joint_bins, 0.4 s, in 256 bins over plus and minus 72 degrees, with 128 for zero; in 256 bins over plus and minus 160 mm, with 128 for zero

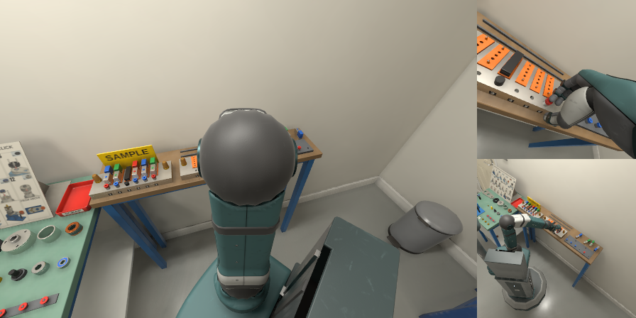R joints 53 -4 135 11 0, 329 -327 63, 2 -2 -100, 61 -80 3, 24, tips 15 27 125, 23 64 125, 7 67 125. Torso joints 544. Base. Head -53 44. Camera -12 109 600, 43 -57 -69, -80 -60 0

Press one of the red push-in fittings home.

127 128 122 134 128 71 128 128 128 128 129 128 128 128 128 128 128 128 128 128 128
